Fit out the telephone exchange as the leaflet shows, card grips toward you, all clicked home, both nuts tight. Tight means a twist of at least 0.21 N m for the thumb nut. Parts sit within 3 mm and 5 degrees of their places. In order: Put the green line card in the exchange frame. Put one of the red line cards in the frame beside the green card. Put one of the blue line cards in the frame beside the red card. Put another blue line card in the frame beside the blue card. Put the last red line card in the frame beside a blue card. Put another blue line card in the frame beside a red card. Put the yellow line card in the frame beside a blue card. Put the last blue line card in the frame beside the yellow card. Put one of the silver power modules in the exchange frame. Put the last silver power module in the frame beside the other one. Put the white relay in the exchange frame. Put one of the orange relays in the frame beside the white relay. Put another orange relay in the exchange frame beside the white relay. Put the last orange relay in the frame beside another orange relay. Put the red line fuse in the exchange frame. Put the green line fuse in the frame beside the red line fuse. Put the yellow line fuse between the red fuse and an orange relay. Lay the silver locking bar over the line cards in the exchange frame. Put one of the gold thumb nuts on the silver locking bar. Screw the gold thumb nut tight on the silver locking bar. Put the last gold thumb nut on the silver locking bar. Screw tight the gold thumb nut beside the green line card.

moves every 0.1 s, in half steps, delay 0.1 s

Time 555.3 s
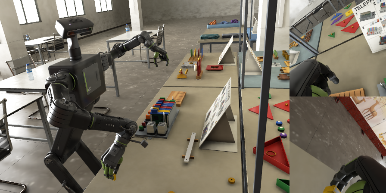C521 R449670473474596509458497409009t515534624i523559625m507557626r490540561l479540555e418586457 L517602662500600498400500496035t515488624i515419626m506457574r490459566l478461559e439580711

R520486561497444503500r500501497l500500498
R518486560497444503500
R519488558497444503500
R520488556497444503500r499501498l500501499e547490528
R519488558497444503500e549488534
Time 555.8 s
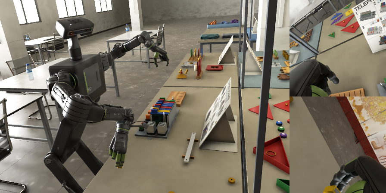C521 R455667489471595491511494401009t515534624i523559625m507557626r490541558l479540553e431585464 L517602662500600498400500496035t515488624i515419626m506457574r490459566l478461559e439581710

R519488558495444502500e548488535
R519488558496444500500r500501499l500501499
R517488557496446500500
R517488557496446500500
R515490552498450499500
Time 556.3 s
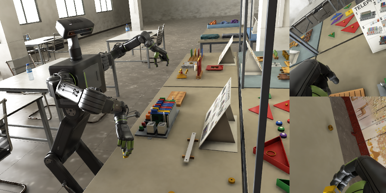C521 R461664506481594471564490424009t515534624i523559625m507557626r490543556l478542551e443583474 L518602663500600498400500496035t515488624i515419626m506457574r490459566l478461559e439581710

R511492541498460499500e525488528
R507494529498470499500e518488519
R503496514498484499500e512492514
Re505496504
hold
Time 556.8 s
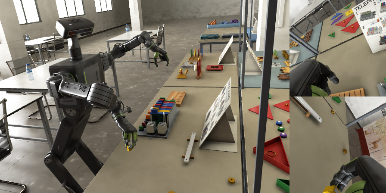C521 R464663513488593466580488441009t515534624i523559625m507557626r490543556l478542551e447581479 L518602663500600498400500496035t515488624i515419626m506457574r490459566l478461559e439580710

hold
hold
hold
B499503505
B496511518
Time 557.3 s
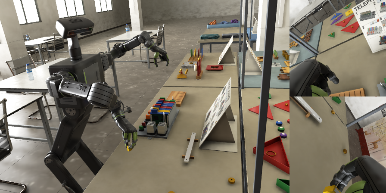C521 R464663513488593466580488441009t515534624i523559625m507557626r490543556l478542551e447581480 L517602663500600498400500495035t515488624i515419626m506457574r490459566l478461559e438580711

Rt500517494i499493498m499489495 B491521535
B487529550
B484533558
B484534558
B486530551
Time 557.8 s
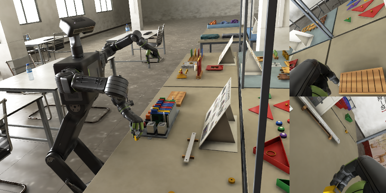C521 R473662545495593464589488456009t515534624i524559625m507557626r490543556l478542551e463581508 L498603702501600498403500477035t515488624i515419626m506457574r490459566l478461559e411580734

B491521537
B496510519
hold
R504502491502498501500
hold
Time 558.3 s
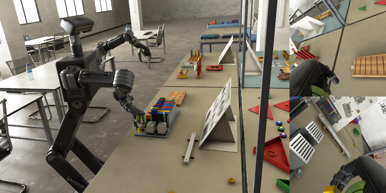C521 R475663555497593464592488463009t515534624i524559625m507557626r490543556l478542551e467581518 L489602713501600499404500471035t515488624i515419626m506457574r490459566l478461559e402580741

hold
hold
hold
hold
hold
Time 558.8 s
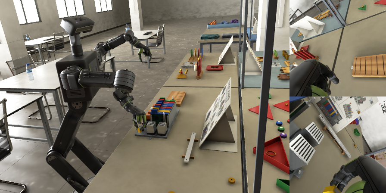C521 R475663556498593464592488463009t515534624i524559625m507557626r490543556l478542551e467581519 L489602715501600498404500470035t515488624i515419626m506457574r490459566l478461559e401580741

hold
R500500511500488500500
R499500528498474499500
R499500543497460497500
R502502553497452497500e516490539
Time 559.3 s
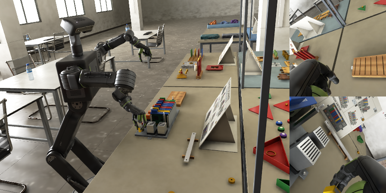C521 R476663563507593463598487485009t515534624i524559625m507557626r490543556l478542551e469580523 L489602715501600498404500470035t515488624i515419626m506457574r490459566l478461559e401580741

R503502554497448497500e514484543
R502502553498444495500e510488533
R501502555500444496500e502508505
R501502555499444497500e495530481
R501502555500444496500e488536467
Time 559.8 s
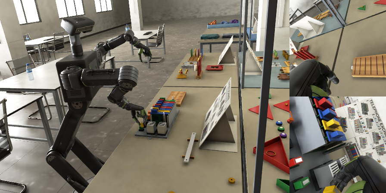C521 R478664577526591469594484532009t515534624i524559625m507557626r490543556l478542551e471581527 L489602715501600498404500470035t515488624i515419626m506457574r490459566l478461559e401580741

R503502554500444494500e486534461
R503504554500444494500e482536455
R505502554502444496500e476534453
R506502552502444496500e475530452
R504500552502444494500e476526459
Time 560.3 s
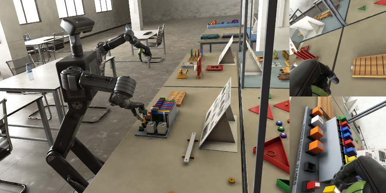C521 R480665593542590486564481575009t515534624i524559625m507557626r490543556l478542551e466590517 L489602715501600498404500470035t515488624i515419626m506457574r490459566l478461559e401580741

R505500550504446495500e486508477
R507502546504450495500e498490495
R505514535503462497500t499516494m499488494
R502524520503476499500
R499518508502488501500
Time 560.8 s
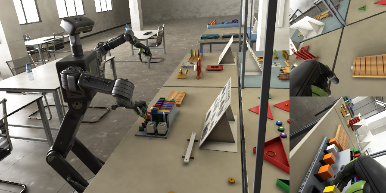C521 R481669606547588506528478593009t514534624i524559625m507557625r490543556l478542551e465591515 L489602715501600498404500470035t515488624i515419626m506457574r490459566l478461559e401580741

hold
R499498497t500517494i500495498
hold
hold
hold
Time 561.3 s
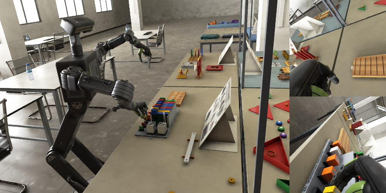C521 R481669606546588507528478594009t514534624i524559625m507557625r490543556l478542551e465592515 L489602715501600498404500470035t515488624i515419626m506457574r490459566l478461559e401580741

R498508499504496495500
R499518497506490492500e482538481
R498520495e480540481
R496516494
R491508496501500498500
